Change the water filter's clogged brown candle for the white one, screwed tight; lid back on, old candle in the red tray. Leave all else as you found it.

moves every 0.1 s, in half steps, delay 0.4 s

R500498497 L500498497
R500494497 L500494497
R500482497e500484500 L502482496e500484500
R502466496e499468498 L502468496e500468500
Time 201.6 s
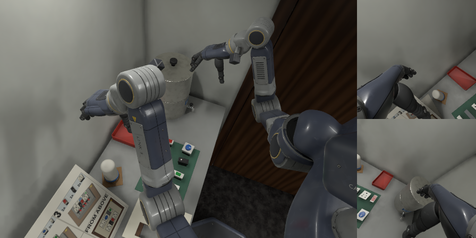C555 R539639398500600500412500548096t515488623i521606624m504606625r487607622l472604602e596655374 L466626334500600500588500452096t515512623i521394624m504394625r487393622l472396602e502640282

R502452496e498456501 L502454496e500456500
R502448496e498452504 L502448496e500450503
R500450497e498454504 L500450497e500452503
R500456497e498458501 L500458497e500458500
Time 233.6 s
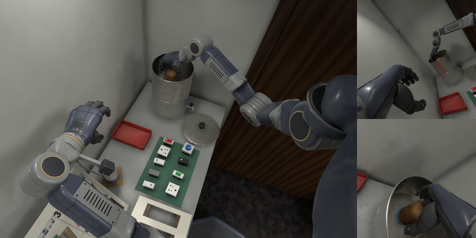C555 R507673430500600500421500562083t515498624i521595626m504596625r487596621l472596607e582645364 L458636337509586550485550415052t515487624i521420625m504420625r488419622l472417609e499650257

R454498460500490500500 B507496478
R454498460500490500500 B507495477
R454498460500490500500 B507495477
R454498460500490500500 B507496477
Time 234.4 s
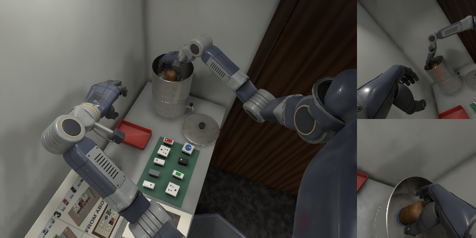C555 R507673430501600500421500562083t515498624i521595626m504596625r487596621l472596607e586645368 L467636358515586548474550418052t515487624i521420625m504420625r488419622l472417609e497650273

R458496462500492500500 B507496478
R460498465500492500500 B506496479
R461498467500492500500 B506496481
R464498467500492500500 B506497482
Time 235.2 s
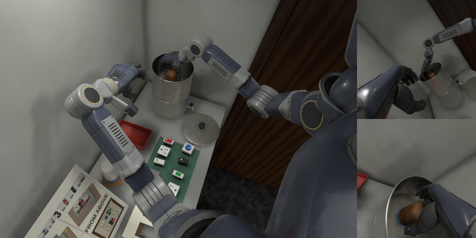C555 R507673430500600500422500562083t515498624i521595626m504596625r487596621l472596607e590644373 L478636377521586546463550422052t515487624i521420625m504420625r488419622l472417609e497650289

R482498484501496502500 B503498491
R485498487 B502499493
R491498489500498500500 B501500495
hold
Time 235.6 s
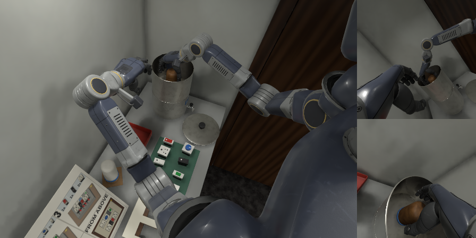C555 R507673430500600500422500562083t515498624i521595626m504596625r487596621l472596607e591644374 L483636383523586545459550424052t515487624i521420625m504420625r488419622l472417609e498650295

R499498496
hold
hold
hold
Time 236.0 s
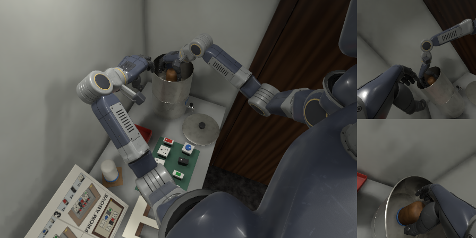C555 R507673430500600500422500562083t515498624i521595626m504596625r487596621l472596607e591644374 L485636386524586544458550424052t515487624i521420625m504420625r488419622l472417609e498650298

L501506504t500496500i500501500m500501500r500505500l500505500
L503514513498502501500t500486499i500506500m500503500
L506520523498504501500t500496500i500502500m500501500r500503500
L507526532498504501500t501487498i500508499m500505499
L508530537497504502500t500504501i500501500m500502500
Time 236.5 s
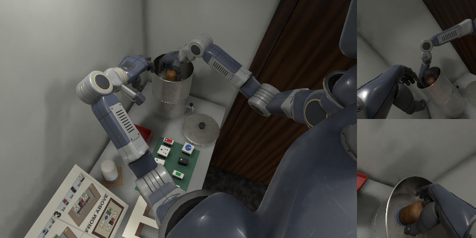C555 R507673430500600500422500562083t515498624i521595626m504596625r487596621l472596607e591644374 L485636386524586544458550424052t515487624i521420625m504420625r488419622l472417609e498650298

L508530537497504502500
L508530537
L510530535
L512530531500502500500i500499500
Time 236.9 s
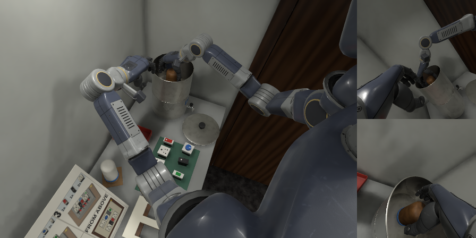C555 R507673430500600500422500562083t515498624i521595626m504596625r487596621l472596607e591644374 L486641391525587542456549425039t515478624i521424625m504422625r488423622l472421609e498649299

L513530530
L515532532
L517532532
L518530529
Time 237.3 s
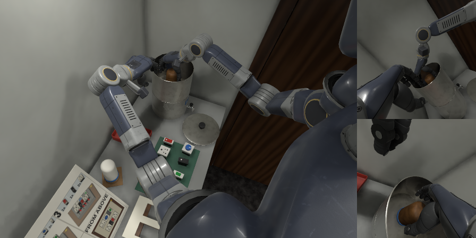C555 R507673430500600500422500562083t515498624i521595626m504596625r487596621l472596607e591644374 L488648400525588540454547425042t515482625i521425625m504424625r488423622l472421609e498646302

L514532525
L512534521
L511536517
L511530511
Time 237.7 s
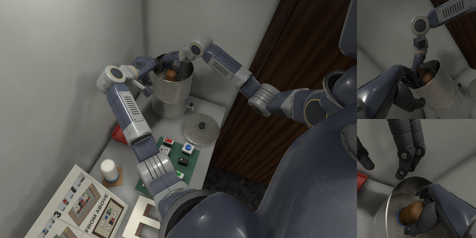C555 R507673430500600500422500562083t515498624i521595626m504596625r487596621l472596607e591644374 L490655406525588540454547425043t515482625i521424625m504424625r488423622l472421609e499644305

L508522507
L504510502
hold
hold
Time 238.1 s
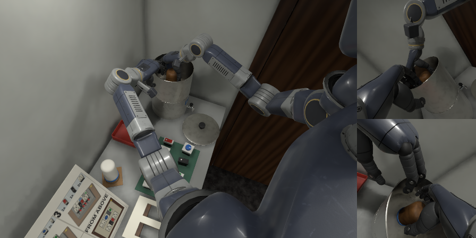C555 R507673430500600500422500562083t515498624i521595626m504596625r487596621l472596607e591644374 L494663413525588540454547425043t515482625i521424625m504424625r488423622l472421609e500643307

hold
L498502497t500495500i500504500m500504500r500504500l501506501
L496502495t500494500i500505500m500505500r500505500l500507500
L496500495t500494500i500505500m500505500r500505500l500502500
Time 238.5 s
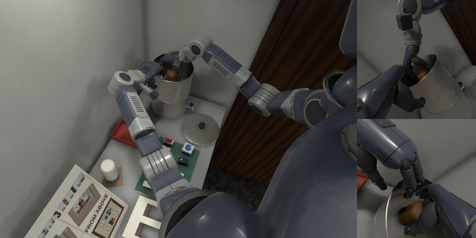C555 R507673430500600500422500562083t515498624i521595626m504596625r487596621l472596607e591644374 L495666414525588540454547425043t515482625i521424625m504424625r488423622l472421609e500643307

Lt500495500i500505500m500505500r500505500l499500500
Lt500495500i500505500m500505500r500505500
Lt500495500i500505500m500505500r500505500l500501500
Lt500495499i500505500m500505500r500501500
Lt500495500i500505500m500505500
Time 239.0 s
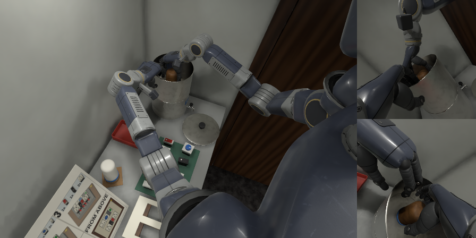C555 R507673430500600500422500562083t515498624i521595626m504596625r487596621l472596607e591644374 L495666414525588540453547425033t515477625i521429625m504428625r488428622l473423609e500643307

Li500505500m500505500
Lt500497500i500505500m500505500
Lt499495500i500505500m500505500
Li500505500m500505500
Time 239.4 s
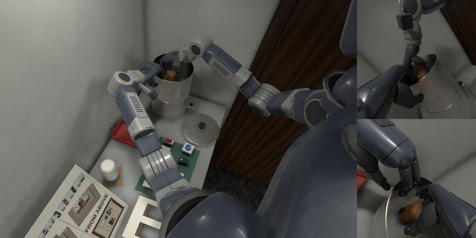C555 R507673430500600500422500562083t515498624i521595626m504596625r487596621l472596607e591644374 L494666414525588540453547425021t515471625i521435625m504435625r488431622l473421609e500643307

Lt500495500i500505500m500505500
Lt500495500i500505500m500500499
Lt500500499i500506500
Lt501489496i500506498m500505498r500503499
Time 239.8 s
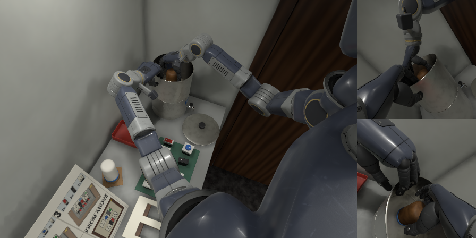C555 R507673430500600500422500562083t515498624i521595626m504596625r487596621l472596607e591644374 L494666414525588540453547425010t515466625i521441625m504441625r488431622l473421609e500643307

Lt503477490i499513493m500509497r500504499l500503501
Lt504468485i498517491m500510497r500504499
Li499513494m501509496r500504499
Lt505471486r500505499l500502500
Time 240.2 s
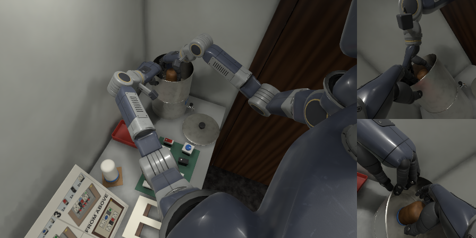C555 R507673430500600500422500562083t515498624i521595626m504596625r487596621l472596607e591644374 L494666414525588540453547425005t515463625i521445626m504442626r488431622l473421609e500643307

R500498497500502500500t500504500i500497500m500496500r500496500l500498501 Lt505472487i499513494m501510495
R500498497500510500500t500505500i500498500m500498500
R500500497500518500500t500516501i499492501m500495500
R499500498500530500500t500504500i500498500m500498500
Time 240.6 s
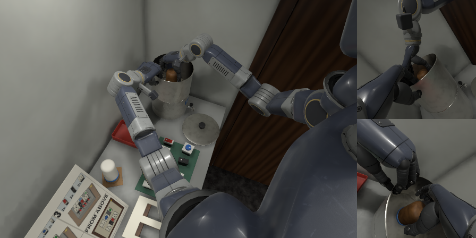C555 R507673430500600500422500562083t515498624i521595626m504596625r487596621l472596607e591644374 L494667414525588540453547425000t514461624i521447625m504444626r488432622l473421609e500643307

R500500500500538500500t500511500i500494500m500495500
R500500500500542500500t500493499i500502499m500501500
R502500499500544500500m500501500
R502498499502544499500
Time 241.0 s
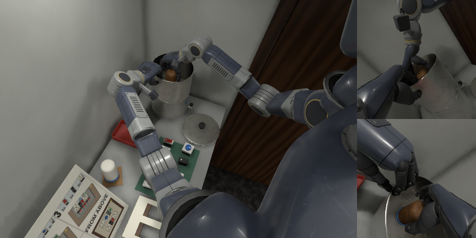C555 R507673430500600500426500567073t515505625i521592626m504593625r487592621l472594607e591645374 L494667414524588540453547425000t514461624i520447625m504444625r487432622l473421609e500643307

R500498500502542499500
R498500501500542500500
R501502502500542500500
R503500500500542500500
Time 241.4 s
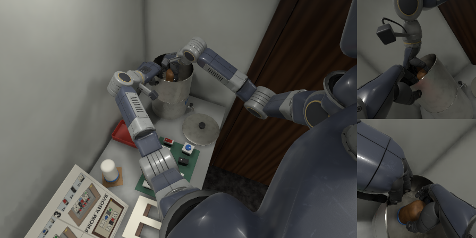C555 R507673430500600500450500587071t515505625i521590625m504591625r487592621l472594607e587646372 L494667414524588540453547425000t514461624i520447625m504444625r487432622l473421609e500643307

R503500500500542500500e472484507
R502500499502534499500
R500498497502524499500
R500498497500512500500
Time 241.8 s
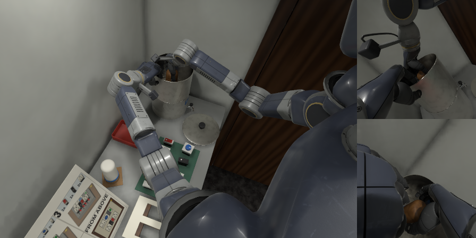C555 R508673431500600500481500598074t515502624i521591625m504591625r487592621l472594607e581645372 L494667414524588540453547425000t514461624i520447625m504444625r487432622l473421609e500643307

hold
hold
Lt506473487i500512495m500511494l500503500
hold
